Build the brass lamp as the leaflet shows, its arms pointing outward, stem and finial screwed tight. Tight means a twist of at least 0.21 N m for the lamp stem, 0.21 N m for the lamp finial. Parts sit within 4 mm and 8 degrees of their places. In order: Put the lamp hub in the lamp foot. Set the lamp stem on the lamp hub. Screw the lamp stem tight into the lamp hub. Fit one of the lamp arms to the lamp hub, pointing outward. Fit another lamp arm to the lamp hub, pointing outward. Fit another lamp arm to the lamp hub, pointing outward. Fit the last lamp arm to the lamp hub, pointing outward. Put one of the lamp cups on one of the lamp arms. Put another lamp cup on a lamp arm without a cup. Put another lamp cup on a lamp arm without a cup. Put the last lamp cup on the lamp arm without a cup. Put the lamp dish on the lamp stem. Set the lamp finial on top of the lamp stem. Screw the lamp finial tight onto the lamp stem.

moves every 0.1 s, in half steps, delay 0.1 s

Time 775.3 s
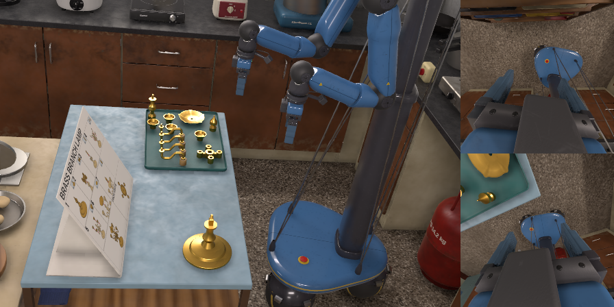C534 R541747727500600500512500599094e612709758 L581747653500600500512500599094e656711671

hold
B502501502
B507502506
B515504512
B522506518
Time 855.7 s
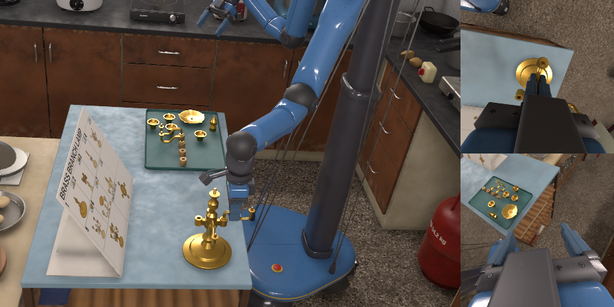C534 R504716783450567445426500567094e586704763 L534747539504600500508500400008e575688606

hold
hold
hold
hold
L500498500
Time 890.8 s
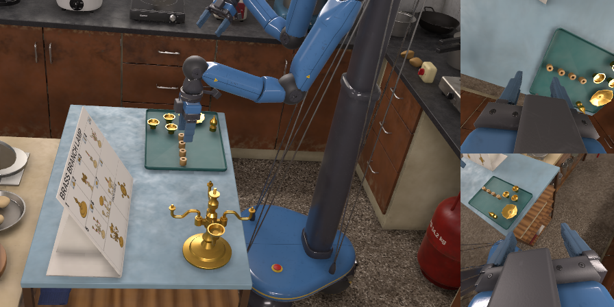C534 R504716783450567445426500567094e586704763 L493742629495600497470501595060e573699644

L474532610501512498500
L476532608503512497500
L474530610503512497500
L474530610503510497500
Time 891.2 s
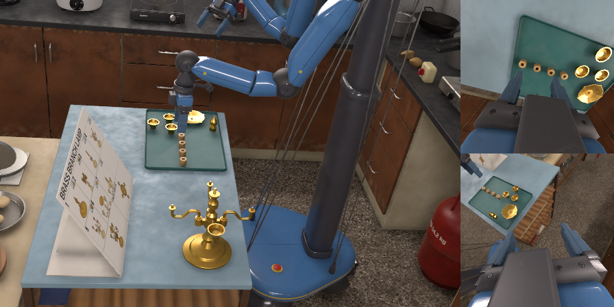C534 R504716783450567445426500567094e586704763 L488749653497600498479501598060e569697651

L474532607501510498500
L475536603501510498500
L477536591503510500500
L483538562503508500500
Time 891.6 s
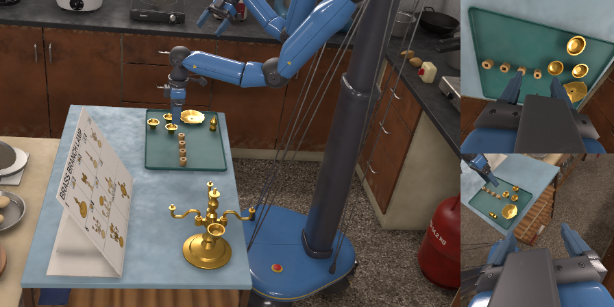C534 R504716783450567445426500567094e586704763 L482757677499600499487501599060e560693659

L491536535
L497522513
L499506502
hold
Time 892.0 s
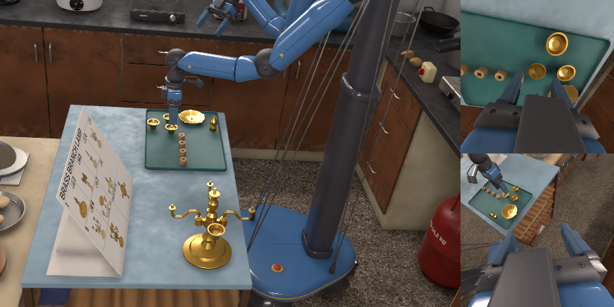C534 R504716783450567445426500567094e586704763 L480764686500600499490501600060e555689664

hold
L498520499
L496540499501502498492
L497544500
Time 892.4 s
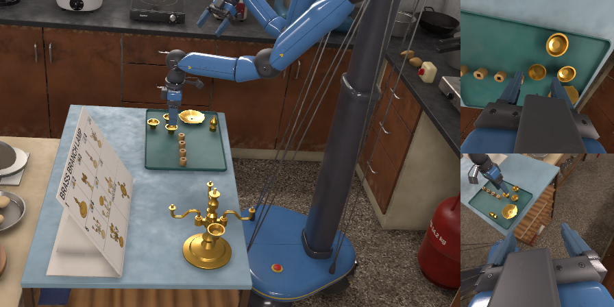C534 R504716783450567445426500567094e586704763 L480766686499600500490500600060e555689664

L498536499500500500500
L501520498500500500492
L501506498500500500492
L500500500500500500492
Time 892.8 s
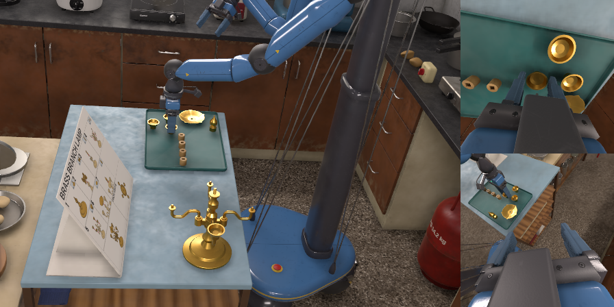C534 R503716783450567445426500567094e586704763 L480774686500600500491500600048e551686665

L500498500500500500492
hold
hold
L505478491500500500492
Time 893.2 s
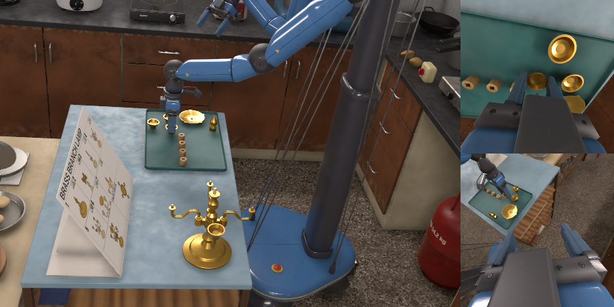C534 R504716783450567445426500567094e586704763 L480774686500600500491500600042e551686665

L512456476
L527452444
L540456413
L549462397
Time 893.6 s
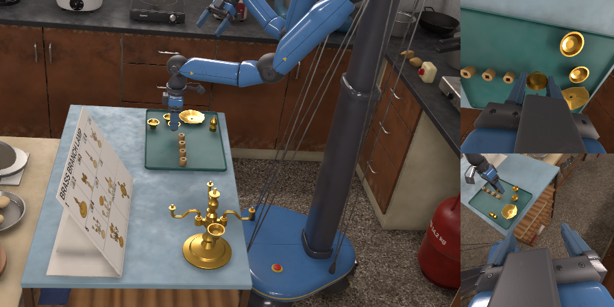C534 R503716784450567445426500567094e586704763 L483766677500600500491500600042e558691661

L550468393
L550470393
L550468393498498499500
L549468394
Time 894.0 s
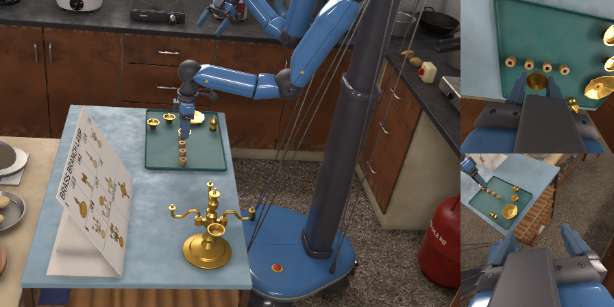C534 R504716783450567445426500567094e586704763 L494758654500600501491499600042e572699652

L549468394
L548468391
L550468390
L550470393497500500500
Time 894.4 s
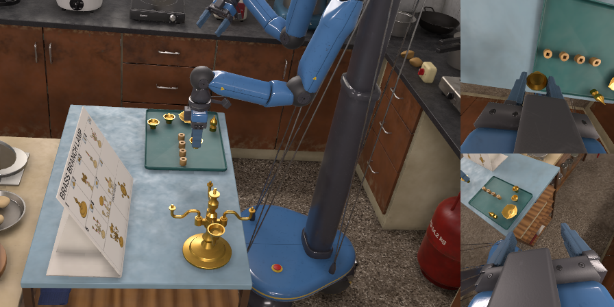C534 R504716783450567445426500567094e586704763 L504751631500600501490499600042e582701646

L550470393
L548468391499500502500
L548468391497500503500
L548468391496500502500
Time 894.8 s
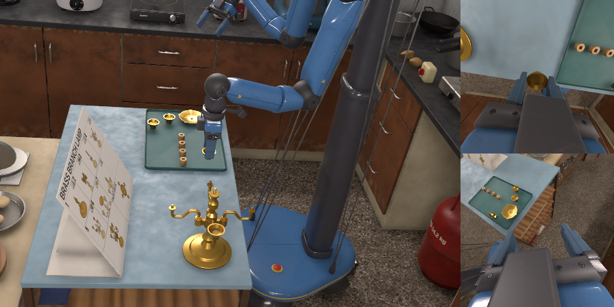C534 R504716783450567445426500567094e586704763 L515744607498600500490500600042e586702642

L547466390495500503500
L547466390493500502500
L548468391494500500500
L548468391494500500500
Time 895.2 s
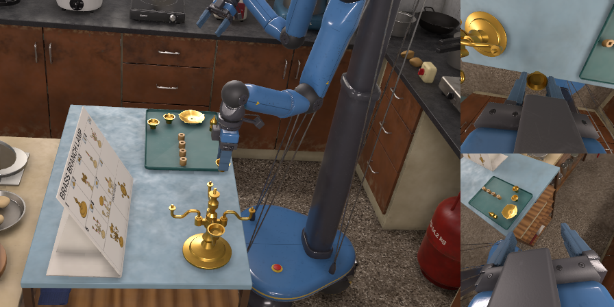C534 R504716783450567445426500567094e586704763 L525737584496600497490503599042e586702636

L548468391
L550466390494500500500
L550468390
L548474398497500497500
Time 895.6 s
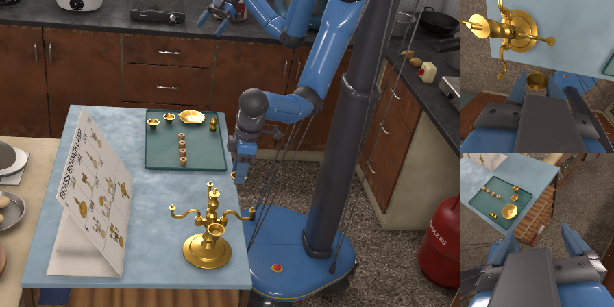C534 R504716783450567445426500567094e586704763 L536730560495600494490506599042e584699625

L543480410501500496500
L531498437508500494500
L519514466511500493500
L509514487507500495500
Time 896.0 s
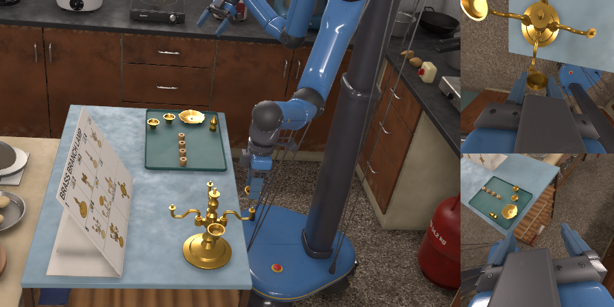C534 R504716783450567445426500567094e586704763 L544728543499600498490502600042e582693612

hold
hold
hold
L500500500
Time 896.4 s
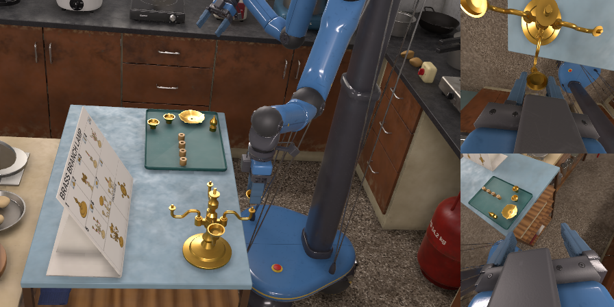C534 R504716783450567445426500567094e586704763 L545730542500600500490500600042e582692610

L500504497
L501506493
L501506493
L501506493
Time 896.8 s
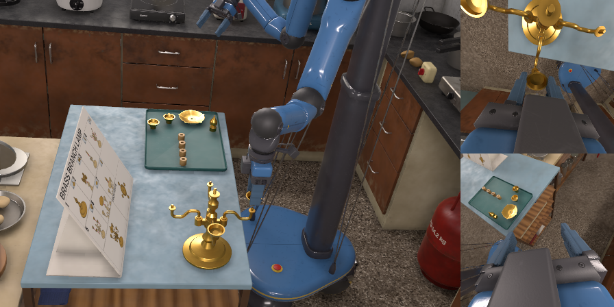C534 R504716783450567445426500567094e586704763 L545731541500600500490500600042e582692609

L501506496
L500506497
L500508500
L500510500
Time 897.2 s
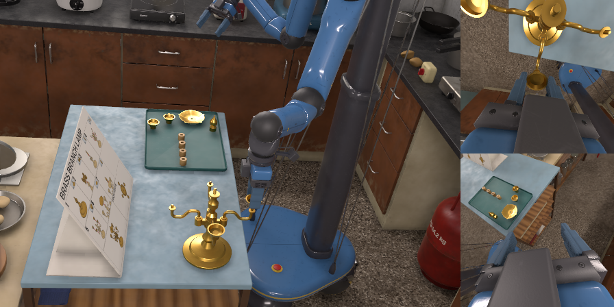C534 R504716783450567445426500567094e586704763 L545732540500600500490500600042e582692609

L500510500
L500508500
L500508500
L500508500
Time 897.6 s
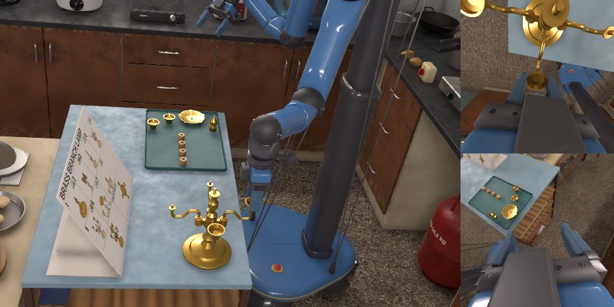C534 R504716783450567445426500567094e586704763 L545735540500600500490500600042e582692609

hold
L500504500500500500518
hold
L500502500
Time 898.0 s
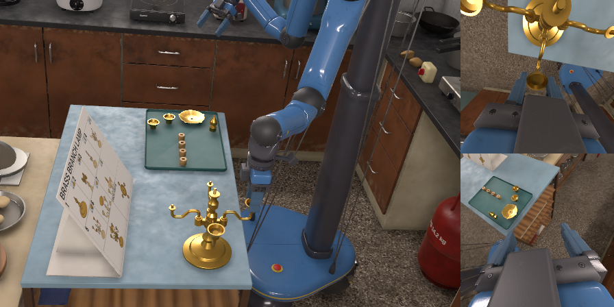C534 R504716783450567445426500567094e586704763 L545735540500600500490500600042e582692609

hold
hold
hold
hold
hold
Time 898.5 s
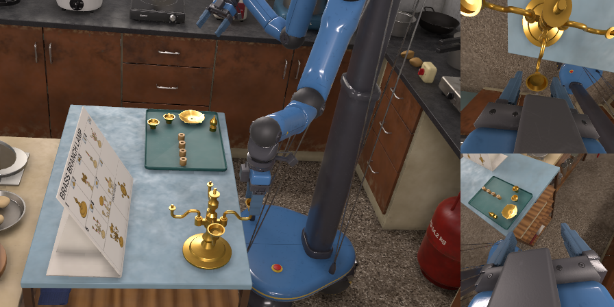C534 R504716783450567445426500567094e586704763 L545736540500600500490500600060e582692609

hold
L496474505495500503500
L490452512490500505500
L476458540492502506500
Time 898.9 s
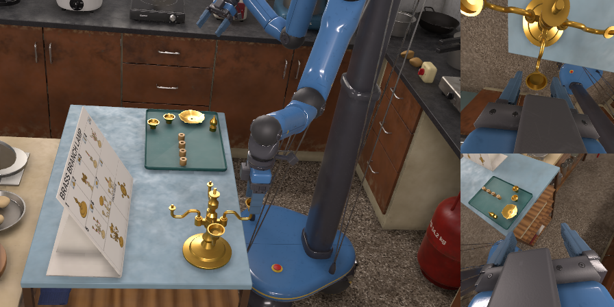C534 R504716783450567445426500567094e586704763 L544733541499600498490502600060e582692610

L461476570496504507500
L449496590501504508500
L444514602502504507500
L441524605503504505500
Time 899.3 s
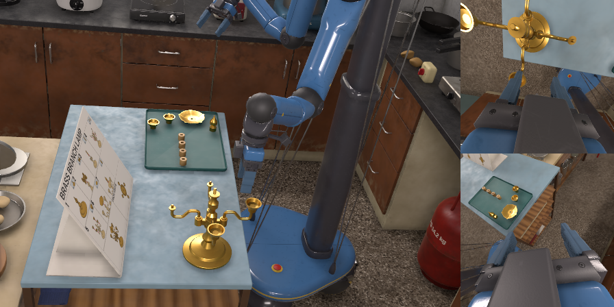C534 R504716783450567445426500567094e586704763 L537728554493600494492505600060e583696619

L441524605505504507500
L443524604505506507500
L444524605505506504500
L444524605505504504500
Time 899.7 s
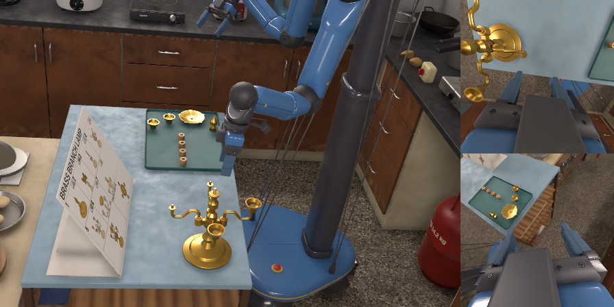C534 R504716783450567445426500567094e586704763 L524733577489599497496503600060e585700632

L441524605503504505500
L441524605503504505500
L441524605503504505500
L441524605502504507500
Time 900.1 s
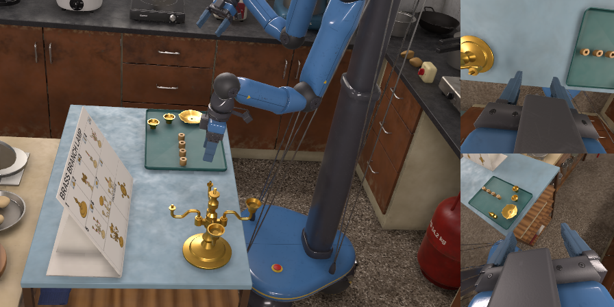C534 R504716783450567445426500567094e586704763 L511738601486599499499501600060e586702639

L441524605501504508500
L441522605501504508500
L441522605502506507500
L440522604502506507500
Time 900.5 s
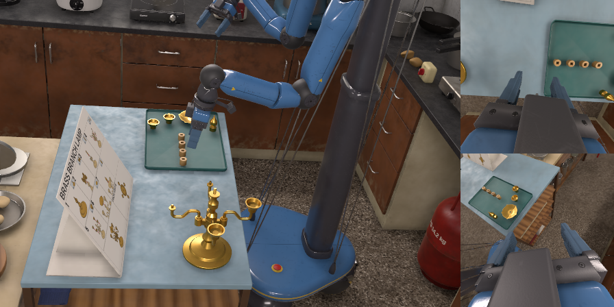C534 R504716783450567445426500567094e586704763 L498743624481598500501501600060e585702645

L440524604501504508500
L441524605502504510500
L440522604503504508500
L440522604502504507500
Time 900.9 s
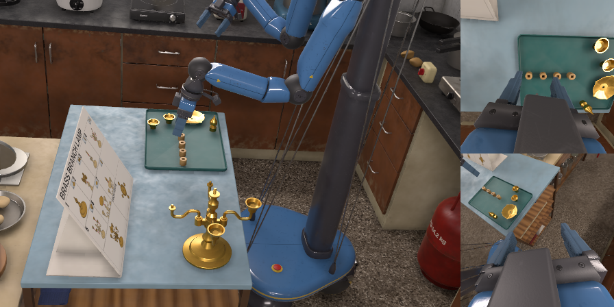C534 R504716783450567445426500567094e586704763 L486749647476597501505500600060e579701649

L440522604501504508500
L440522607501506508500
L440522604501506508500
L442524601502504507500
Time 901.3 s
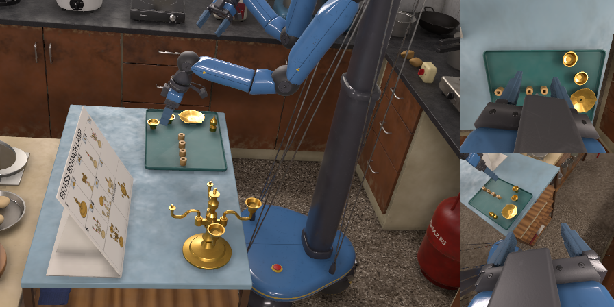C534 R504716783450567445426500567094e586704763 L473754671471596502508500600060e568697656

L447528592502504507500
L462532565
L480532536502502504500
L491520513
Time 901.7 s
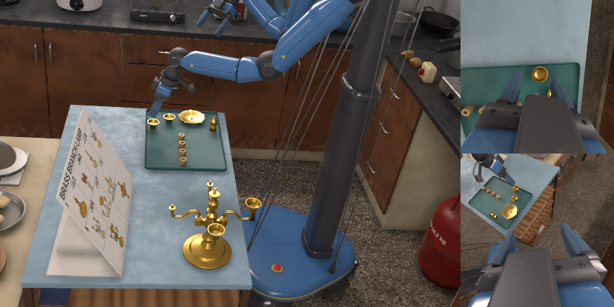C534 R504716783450567445426500567094e586704763 L462761690467594503511500599060e556690664

hold
L498498499
hold
hold
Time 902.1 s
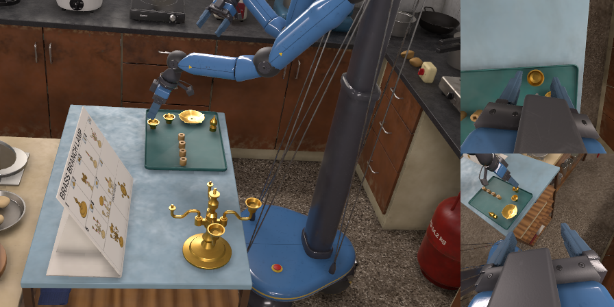C534 R504716783450567445426500567094e586704763 L461763692466594504512500599060e555688665

hold
L497500500
hold
L498500499
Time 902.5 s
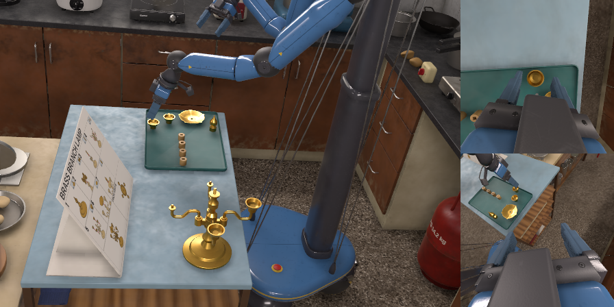C534 R504716783450567445426500567094e586704763 L461763692466594504512500599060e554688665

hold
hold
hold
L503520500
L504542498500498500492
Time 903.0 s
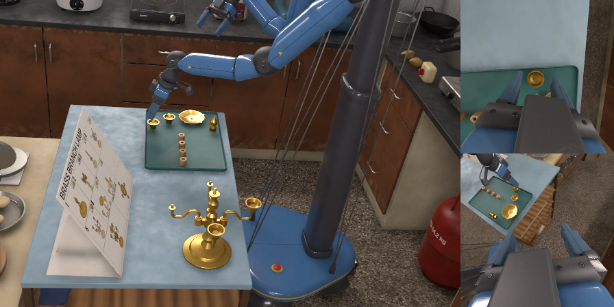C534 R504716783450567445426500567094e586704763 L461763692466594504512500599060e554688665

L503546500
L500540500
L500524500
L500506500500500500492
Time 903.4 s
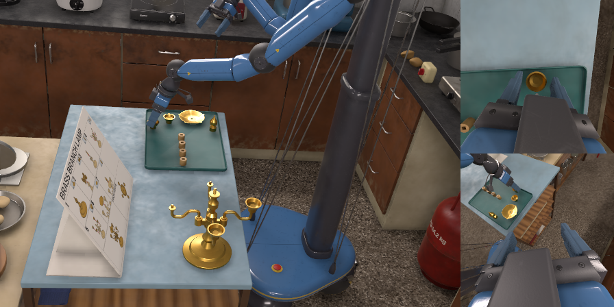C534 R504716783450567445426500567094e586704763 L461773692466594504511500599053e551685667

hold
L501498498500500500492
hold
L500500500
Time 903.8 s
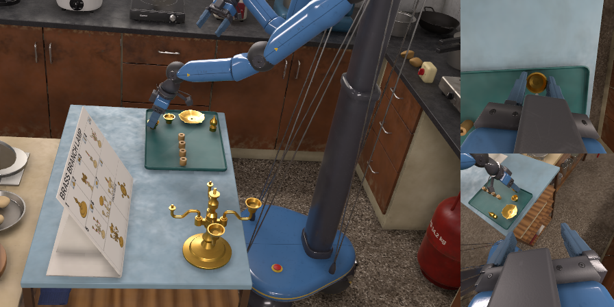C534 R504716783450567445426500567094e586704763 L461774691466594504511500599042e550685667

hold
L500500500500500500492
hold
hold
L503500500
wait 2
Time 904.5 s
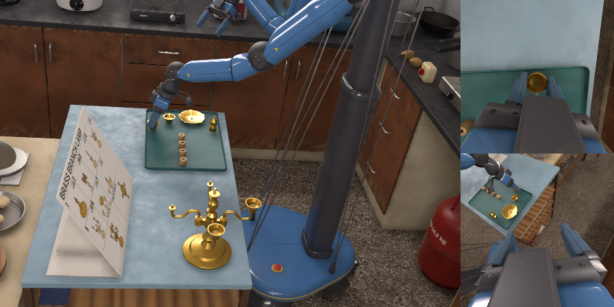C534 R504716783450567445426500567094e586704763 L461774691466594504511500599042e550685667

hold
L503478490
L505456473
L510450440
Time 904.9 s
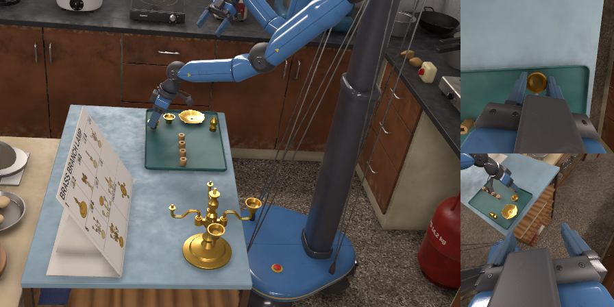C534 R504716783450567445426500567094e586704763 L462772691466594504511500599042e552687666

L518456408
L521462389
L521466384
L521468384
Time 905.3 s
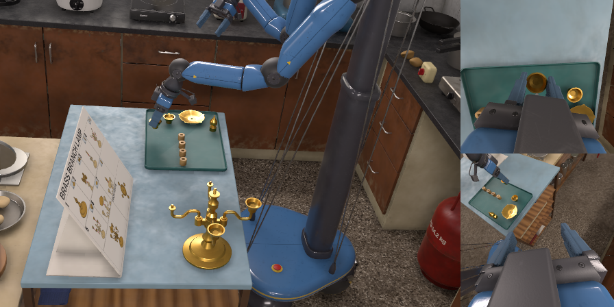C534 R504716783450567445426500567094e586704763 L465762673466594504511499599042e562694657

L521468386
L520468385
L521468384497502500500
L522468385
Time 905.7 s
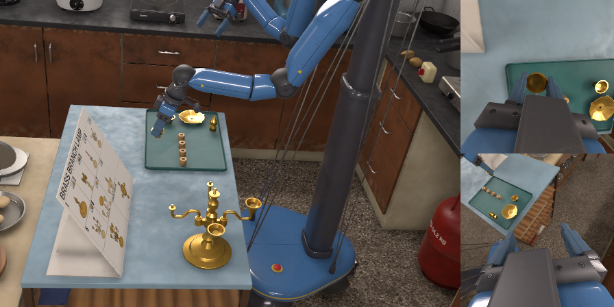C534 R504716783450567445426500567094e586704763 L469755647466594504511499599042e569697648

L522468385
L521468384
L520466385
L520466385
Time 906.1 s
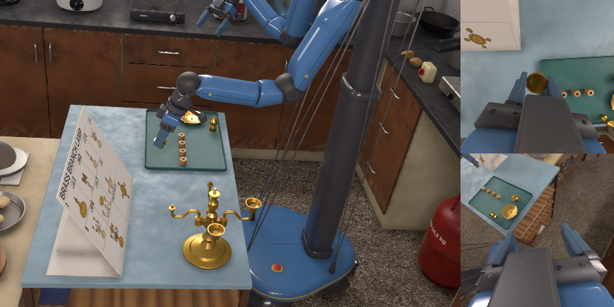C534 R504716783450567445426500567094e586704763 L474748622466594504512500599042e571698641

L521468386
L521468386
L522466385
L522466385
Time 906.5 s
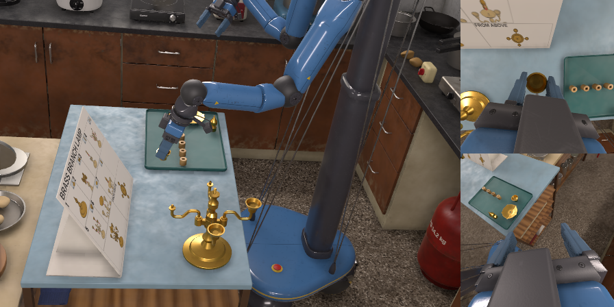C534 R504716783450567445426500567094e586704763 L479741596466594504512500599042e569695631

L521468386
L521468386
L521466386
L521466386
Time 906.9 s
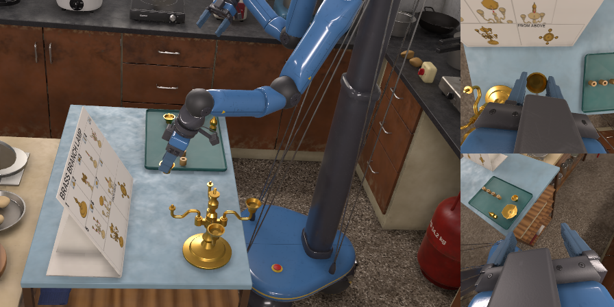C534 R504716783450567445426500567094e586704763 L483734571466594504512500599042e565690618

L523468388
L522472392
L518480405
L513498432
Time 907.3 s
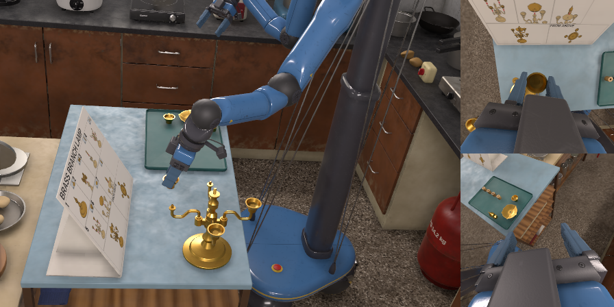C534 R504716783450567445426500567094e586704763 L488727546466594504512500599042e561679603

L508514460
L503514484
hold
L500498503
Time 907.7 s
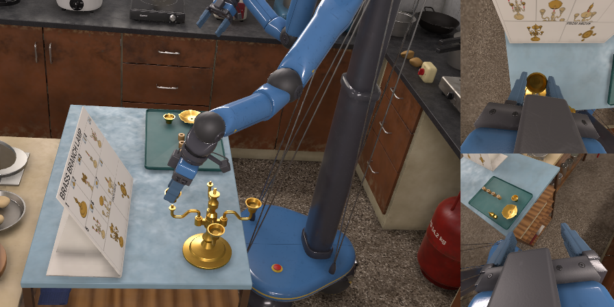C534 R504716783450567445426500567094e586704763 L490729535466594504512500599042e560672596

hold
hold
hold
L500502500
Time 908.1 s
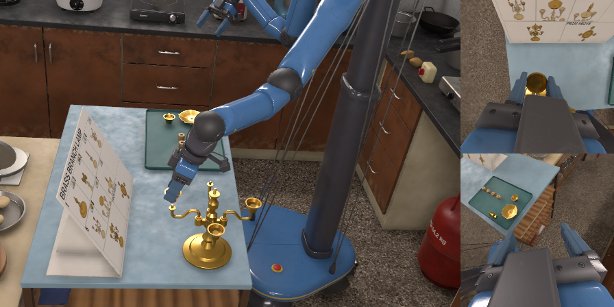C534 R504716783450567445426500567094e586704763 L490729536466594503512501599042e560673596

L503506500
L503508500
L503508500
L503508500503500500500
